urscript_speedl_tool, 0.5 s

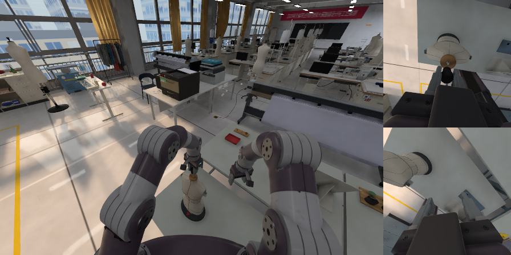R 247 655 369, 0 100 0, 98 0 19, 68. L 7 642 427, -1 100 0, 73 1 -69, 28. Base. Camera 1176, 0 61 79, 100 0 0

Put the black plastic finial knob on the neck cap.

speedl(in_tool([0.001, 0.000, 0.000, 0.00, 0.00, 0.00]), a=5) # right
rq_move(70) # right
speedl(in_tool([0.001, 0.007, -0.001, 0.00, 0.00, 0.00]), a=5) # left
rq_move(204) # left
set_base([0.000, 0.000, 0.000])
